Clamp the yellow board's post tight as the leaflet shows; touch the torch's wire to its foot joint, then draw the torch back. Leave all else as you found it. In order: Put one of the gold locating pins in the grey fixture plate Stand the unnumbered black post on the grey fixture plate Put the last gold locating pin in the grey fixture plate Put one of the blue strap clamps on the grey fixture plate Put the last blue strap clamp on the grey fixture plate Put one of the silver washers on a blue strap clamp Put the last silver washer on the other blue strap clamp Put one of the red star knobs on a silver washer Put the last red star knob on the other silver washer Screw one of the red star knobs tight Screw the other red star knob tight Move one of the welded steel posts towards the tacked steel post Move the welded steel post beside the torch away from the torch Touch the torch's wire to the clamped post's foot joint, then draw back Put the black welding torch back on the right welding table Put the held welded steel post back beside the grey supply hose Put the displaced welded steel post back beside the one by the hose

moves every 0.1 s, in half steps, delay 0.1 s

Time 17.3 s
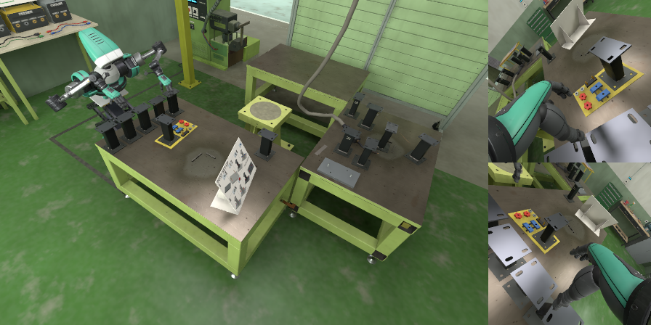C546 R294769643500600500597500475096t515488623i521606624m504606625r487607622l472604602e199761626 L364785708502600499420502560077t515500624i524410626m506406625r490460566l478461559e335738809

L579570423495508493500t500486500i500511500m500512500e525530424
L580566422493510492500t500488500i500512500m500512500e521532420
L577564422492510493500t500490500i500512500m500512500e518536418
L576564421492510493500t500491500i500508500m500512500e511542416
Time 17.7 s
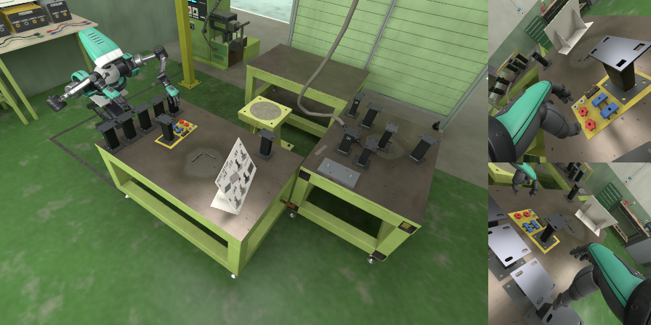C546 R294769643500600500597500475096t515488623i521606624m504606625r487607622l472604602e199761627 L380799693505600496424506564046t515484624i524424626m506421625r490460566l478461559e340743794

L575566423494508494500t500491500i500506500m500505500
L572568428495508493500t500497500m500505500
L565570440495508493500t500497500m500503500
L549576459494506494500i500502499m500502499r500500499
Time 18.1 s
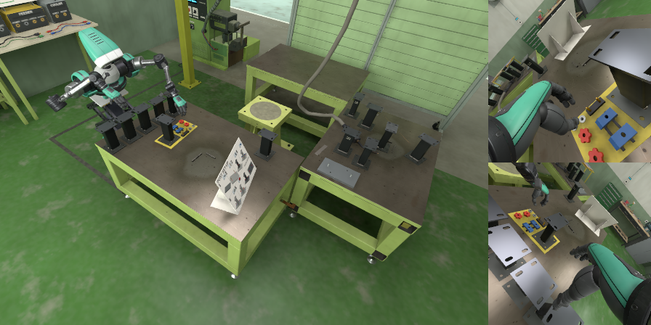C546 R294769643500600500597500475096t515488623i521606624m504606625r487607622l472604602e199761627 L396814676508599492429511569026t515474624i524434626m506432625r490460566l478461559e341757772

L530576476t500492498i499505498m500504498r500499498l501500499
R499498502 L513566489t500499500i500501500m501500500r500499500l501500500
L505546496t500495499i500502500m500502500r500500499e496518486
L500524500t501492498i500503499m500504499r500500497l500499498e499502495
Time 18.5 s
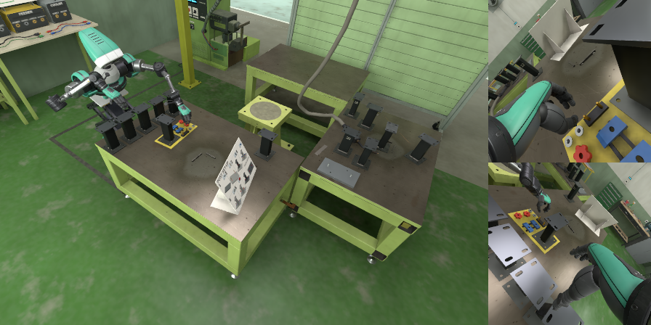C546 R294769643500600500597500475096t515488623i521606624m504606625r487607622l472604602e199761627 L402827671509599490430513571018t515470624i523437624m506435624r490460565l479461559e341765767

Lt500501500i500498500m500500501r500500501l500500501
Lm500498501l500500501
Lt499506502r500500502
L500502500
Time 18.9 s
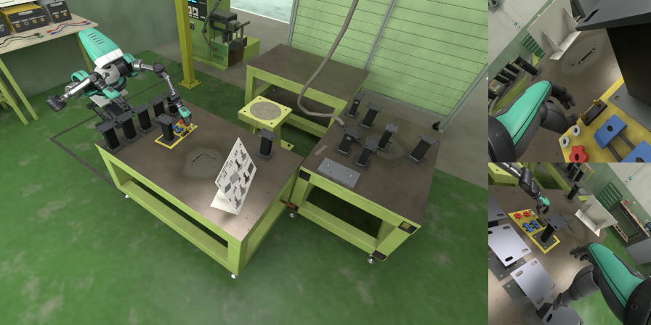C546 R294769643500600500597500475096t515488623i521606624m504606625r487607622l472604602e199761627 L402830671509599490430514570019t515470624i524435625m506435625r490460566l479461560e341765766

L497518501
L496538500
L496546500
L499538497
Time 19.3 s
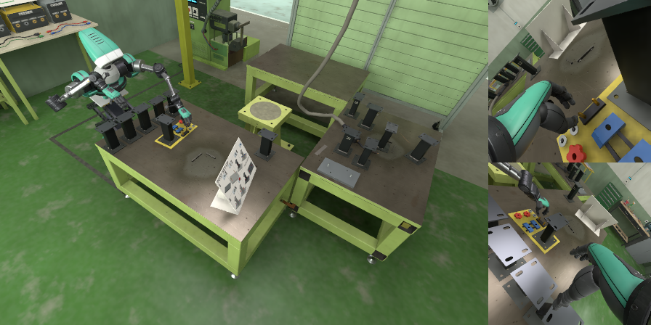C546 R294769643500600500597500475096t515488623i521606624m504606625r487607622l472604602e199761626 L401833671509599490430514570022t515472625i524435625m506434625r490460566l479461560e340767765

L498530499
L498526499
L497520501
hold
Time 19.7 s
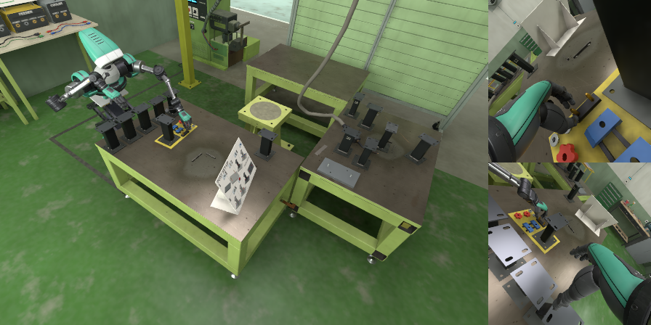C546 R294769643500600500597500475096t515488623i521606624m504606625r487607622l472604602e199761626 L401841671509599490430514570022t515472625i524435625m506434625r490460566l479461560e340771764

hold
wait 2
Lt500497500m500502500
Lt500493500i500504501m500505500
Lm500505500
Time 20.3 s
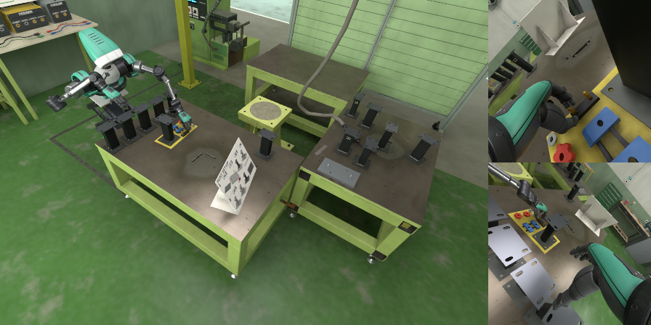C546 R294769643500600500597500475096t515488623i521606624m504606625r487607622l472604602e199761626 L401842671509599490430514570020t515470625i524435625m506435625r490460566l479461560e340771764

Lt500494500i500505500m500505500
Lt500495500i500507500m500505500
Lt500495500i500507500m500505500
Lt500495500i500506500m500505500
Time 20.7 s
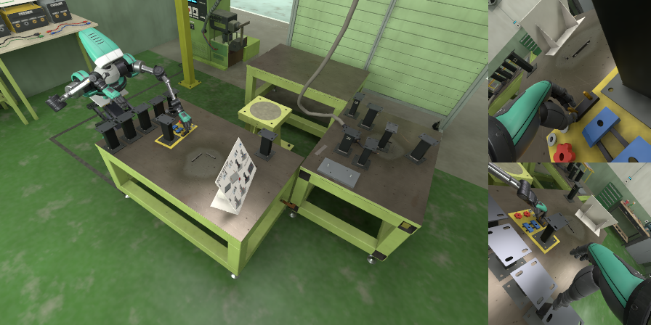C546 R294769643500600500597500475096t515488623i521606624m504606625r487607622l472604602e199761626 L401842671509599490430514570008t515464625i524440626m506441625r490460566l479461560e340771764

Lt500498500i500507500m500506500
Lt500495498i499503499m500502499
Lt501491496i499504498m500503497r500500497l500500498
Lt501490496i499502498l501500497
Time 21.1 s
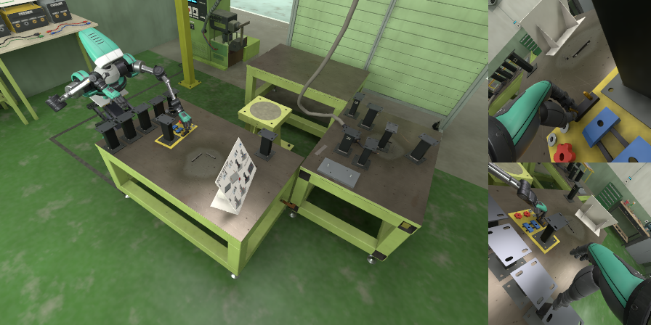C546 R294769643500600500597500475096t515488623i521606624m504606625r487607622l472604602e199761626 L401842671509599490430514570001t515462625i524446626m506445626r490460566l479461560e340771764

Lt501489497i499505498m500505498r500500497
Lr500500497l501499497
Lt501491497r500500497
hold
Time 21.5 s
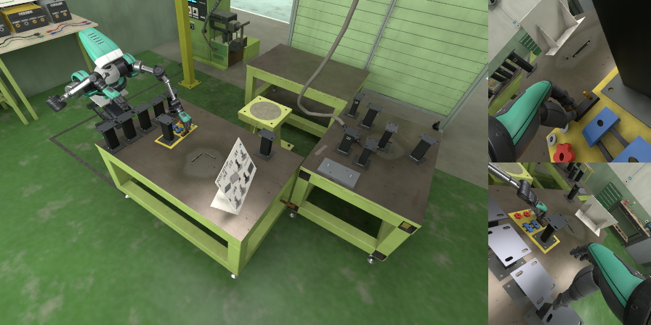C546 R294769643500600500597500475096t515488623i521606624m504606625r487607622l472604602e199761626 L401842671509599490430514570000t515460624i524446626m506444626r490460562l479461556e340771764

Lt501491497m499506497r500500497l500500498
L500498500
L500486500
L499470502m500504498r500499498l500499498
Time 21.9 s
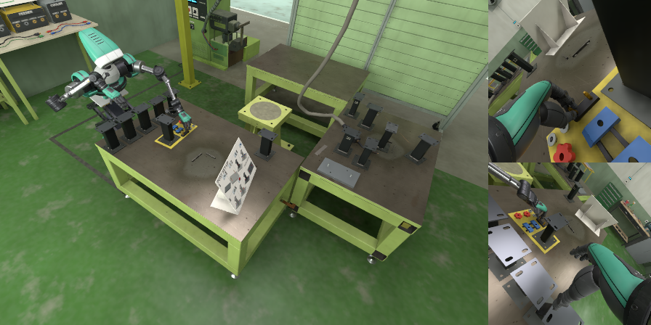C546 R294769643500600500597500475096t515488623i521606624m504606625r487607622l472604602e199761626 L401842671509599490430514570000t515460624i524446626m506445625r490460559l479460553e340771764

L501450503
L500434504
L488416516500502500500r499499499l500499499e509446536
L475398534502504501500e512430560
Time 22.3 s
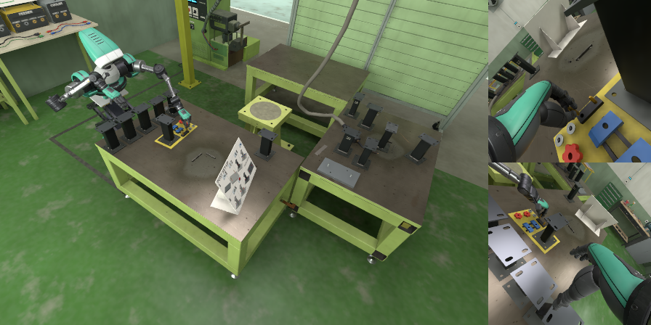C546 R294769643500600500597500475096t515488623i521606624m504606625r487607622l472604602e199761626 L401831672510599490430514570000t515460624i524446626m506446625r490459557l479459552e341764768

L454396559503504502500e511426589
L437406577504506505500e506434605
L428416588506506506500e498442612
L428422588506508506500e492454606
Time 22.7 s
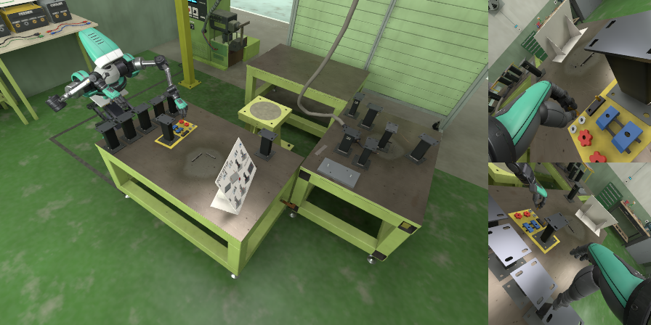C546 R294769643500600500597500475096t515488623i521606624m504606625r487607622l472604602e199761626 L393814682509599491432513572000t515460624i524446626m506446625r490458557l478458551e343753782

L429422586506508506500e484468604
L429424586506508506500e479474596
L432426585508508507500
L433418584506508506500
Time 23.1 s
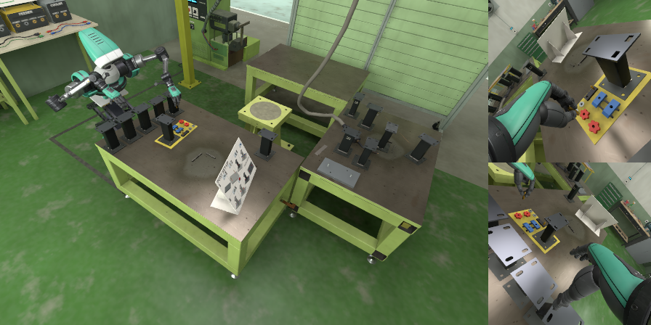C546 R294770643500600500597500475096t515488623i521606624m504606625r487607622l472604602e199761626 L377797701506600494436508576000t515460624i524446626m506446625r490458557l478458551e338745808

L429418586506506506500
L429418586506506506500
L432422581508508507500e468500567
L438428575506508506500e471504555
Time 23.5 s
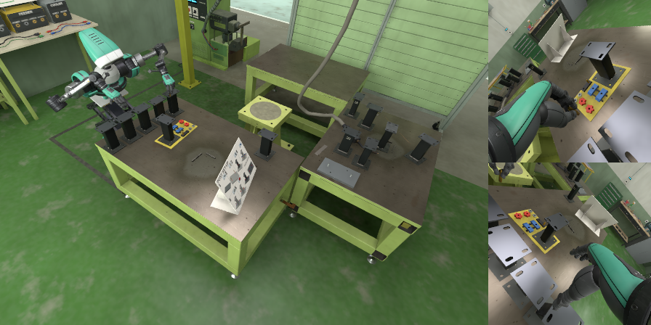C546 R294769643500600500597500475096t515488623i521606624m504606625r487607622l472604602e199761626 L364780718503600497439505579000t515460624i524446626m506446625r490458557l478458551e332745824

L449440560504506505500e480510539
L461458547504504505500e489518526
L478476526e493504512
Le499502502
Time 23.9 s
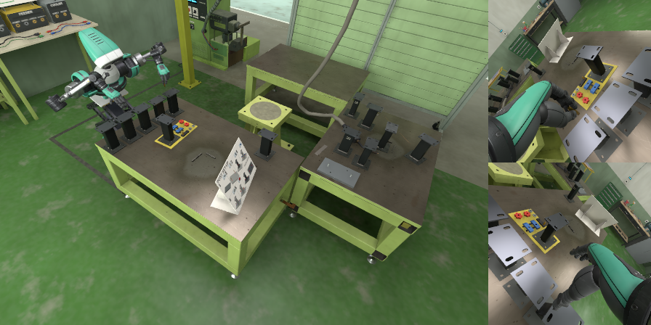C546 R294769643500600500597500475096t515488623i521606624m504606625r487607622l472604602e199761626 L354770729501600499442502582000t515460624i524446626m506446625r490458557l478458551e329748830

hold
L500500500
hold
B500499500
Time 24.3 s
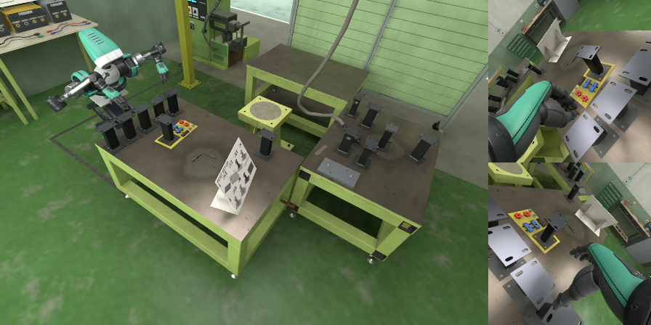C546 R294769643500600500597500475096t515488623i521606624m504606625r487607622l472604602e199761626 L354769730500600500442501582000t515460624i524446626m506446625r490458557l478458551e329748830

B499494500
B499486500
B498477500
B497469499
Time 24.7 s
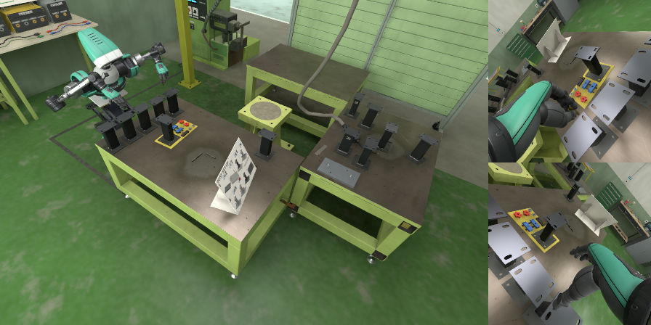C546 R292769641499600499597500475096t515488623i521606624m504606625r487607622l472604602e197761625 L352769728500600499442501582000t515460624i524446626m506446625r490458557l478458551e327748828

B495461499
B495454499
B494448500
B494443499
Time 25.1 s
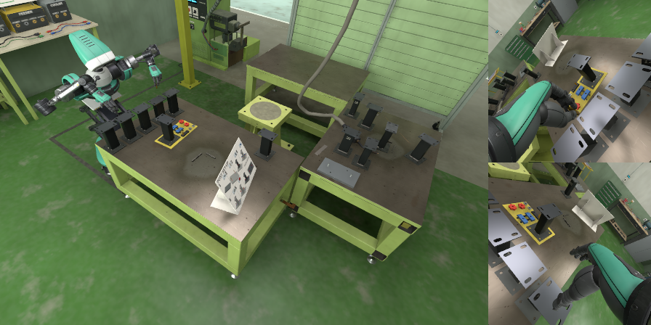C546 R279769626500600500597500475096t515488623i521606624m504606625r487607622l472604602e184761609 L339769713500600499442501582000t515460624i524446626m506446625r490458557l478458551e314748813

B493439499
B493436499
B493434499
B493432499
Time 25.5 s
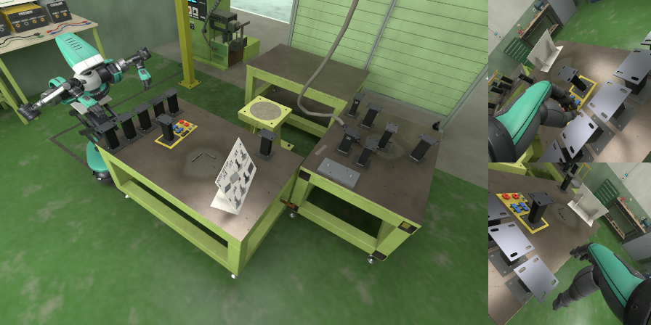C546 R262768610500600499597500475096t515488623i521606624m504606625r487607622l472604602e166761591 L322769696500600498442501582000t515460624i524446626m506446625r490458557l478458551e298747793

B493433499
B494434499
B494439499
B493445500
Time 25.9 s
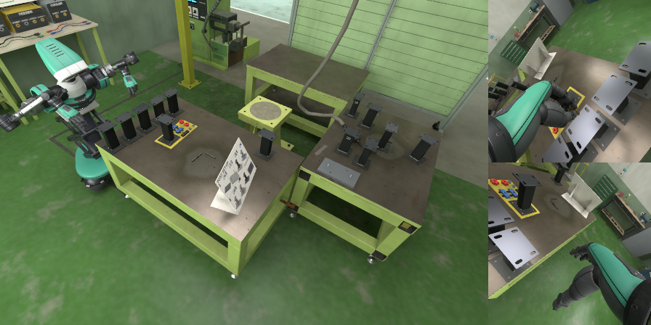C546 R246770586500600501597500474096t515488623i521606624m504606625r487607622l472604602e153761575 L306769673500600500443500582000t515460624i524446626m506446625r490458557l478458551e285748777

B494450500
B496454500
B497459501
B496468499
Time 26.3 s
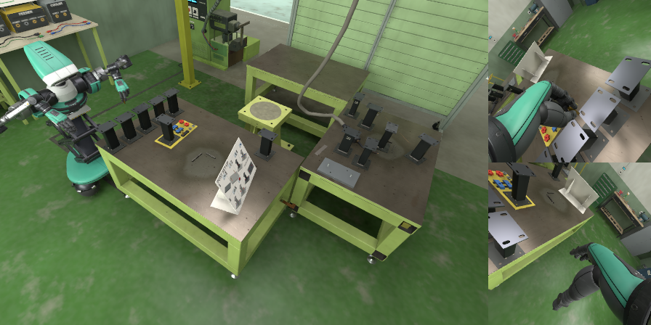C546 R233770570499600501597501474096t515488623i521606624m504606625r487607622l472604602e136761557 L294770657500600500443499582000t515460624i524446626m506446625r490458557l478458551e268748760

B496478499
B498487500
hold
B501498502
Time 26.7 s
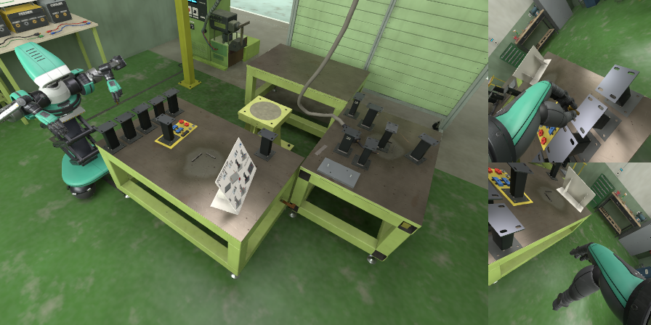C546 R227769568500600500597500474096t515488623i521606624m504606625r487607622l472604602e131761552 L287768654501600499443501582000t515460624i524446626m506446625r490458557l478458551e263748756

B501496508
B500490517
B500484526
B500478534
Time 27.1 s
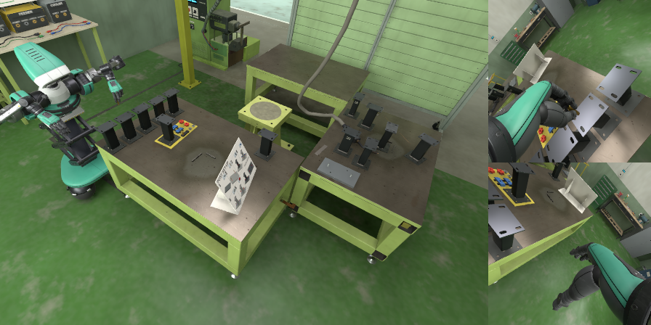C546 R230769568500600500598500478096t515488623i521606624m504606625r487607622l472604602e136761548 L287769657500600499440501580000t515460624i524446626m506446625r490458557l478458551e259748756

B501473541
B501469547
B502465554
B502461559
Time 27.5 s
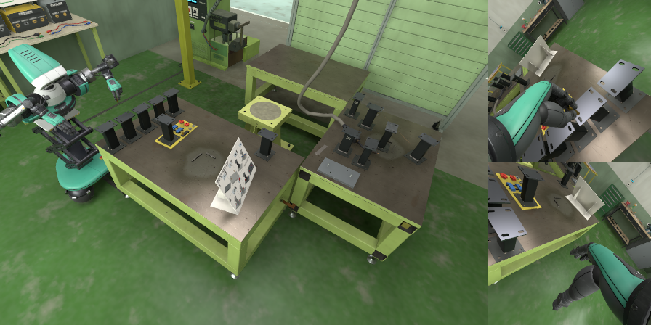C546 R238769568500600500600500491096t515488623i521606624m504606625r487607622l472604602e147761536 L283769663500600500430500571000t515460624i524446626m506446625r490458557l478458551e243748758

B503458565
B503455570
B503452574
B503449578
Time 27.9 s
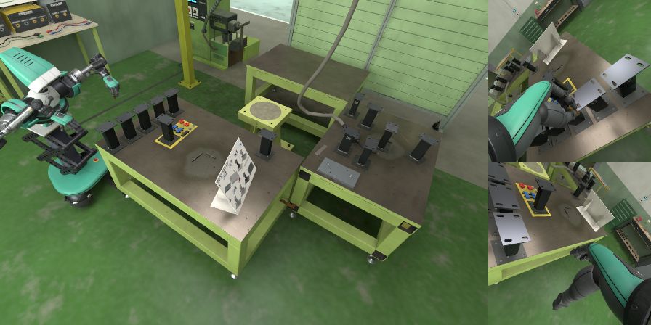C546 R248769570500600500600500507096t515488623i521606624m504606625r487607622l472604602e161761525 L277769671500600500419500559000t515460624i524446626m506446625r490458557l478458551e225748758

B503445582
B503442585
B505443588
B506443590
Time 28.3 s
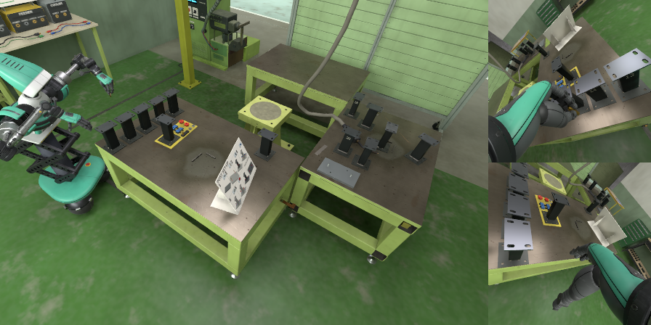C546 R260769574500600500596500530096t515488623i521606624m504606625r487607622l472604602e187761513 L264768679501600500408501539000t515460624i524446626m506446625r490458557l478458551e195749754

B506443591
B505442592
B505440592
B505440591
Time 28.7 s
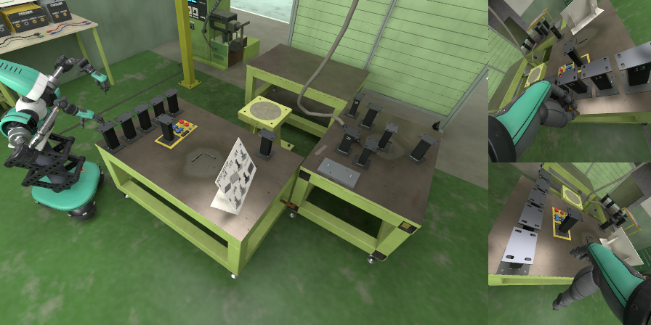C546 R274769585500600500583500556096t515488623i521606624m504606625r487607622l472604602e224761504 L249769687501600500401501511000t515459624i524446626m506446625r490458557l478458551e158748736

B505441590
B505443589
B504444587
B504446584
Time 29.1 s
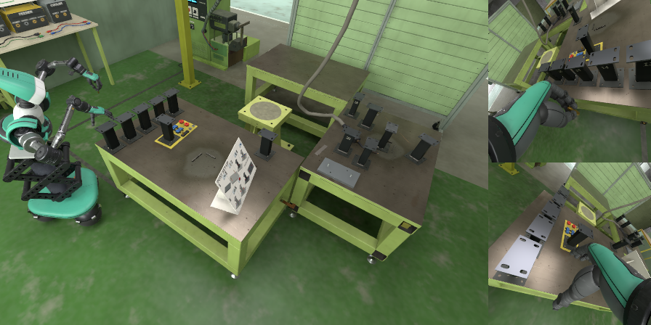C546 R284769596500600500569500572096t515488623i521606624m504606625r487607622l472604602e248761504 L237770690500600500401500489000t515459624i524446626m506446625r490458557l478458551e140748720

B504448580
B504451577
B503453572
B503457567
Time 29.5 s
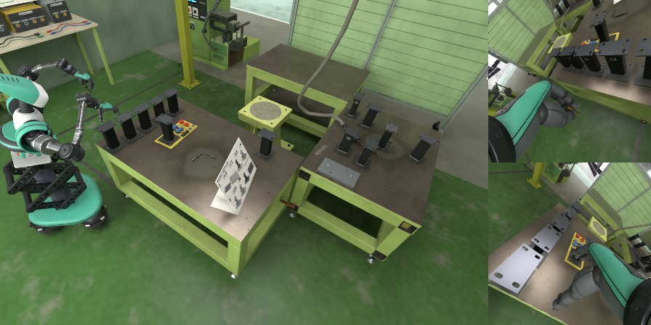C546 R290769608500600500551500586096t515488623i521606624m504606625r487607622l472604602e276761511 L223769690500600500405500467000t515459624i524446626m506446625r490458557l478458551e121748697

B502460562
B502464556
B501467550
B501472543
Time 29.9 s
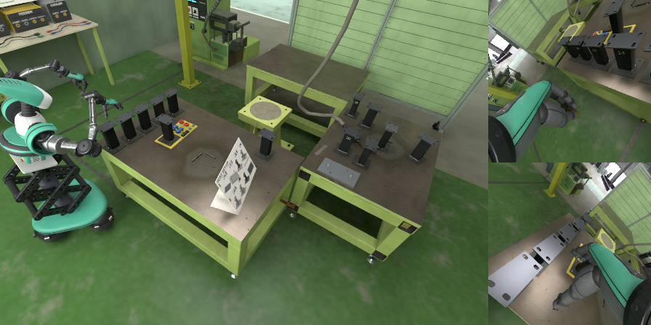C546 R292769619500600500535500594096t515488623i521606624m504606625r487607622l472604602e299761523 L212769687501600500413501451000t515459624i524446626m506446625r490458557l478458551e110748673

B501476537
B501481529
B500486522
B500491515
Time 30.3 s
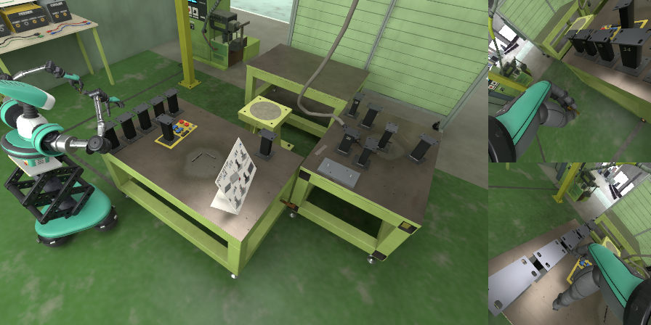C546 R293769624500600500527500596096t515488623i521606624m504606625r487607622l472604602e307761529 L207769685500600500417500444000t515459624i524446626m506446625r490458557l478458551e107748664

B500495508
B500497502
B500495500
B500490500
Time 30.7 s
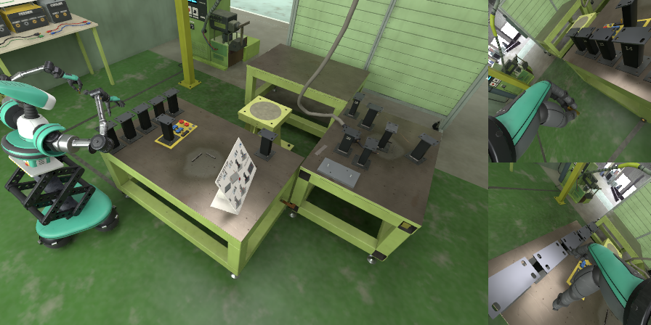C546 R293769626500600500525500597096t515488623i521606624m504606625r487607622l472604602e310761531 L206769685501600500419500442000t515459624i524446626m506446625r490458557l478458551e106748660

B500484500
B500479499
B500474500
B500469500
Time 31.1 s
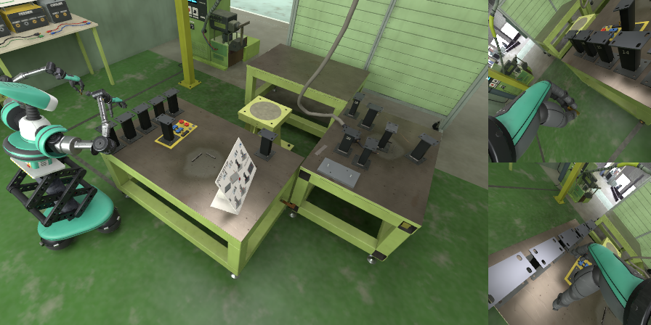C546 R299769622500600500525500597096t515488623i521606624m504606625r487607622l472604602e315761527 L212769681501600500418500442000t515459624i524446626m506446625r490458557l478458551e111748657

B500464500
B500460500
B500456500
B500451500
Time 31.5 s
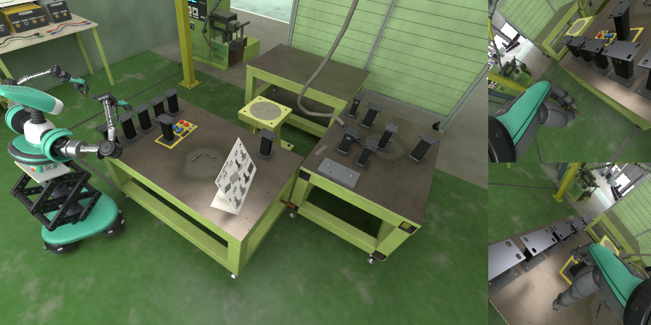C546 R311769614500600500525500597096t515488623i521606624m504606625r487607622l472604602e326761520 L224769673501600500419500442000t515459624i524446626m506446625r490458557l478458551e122748649

B500447500
B500443500
B500440499
B500437500
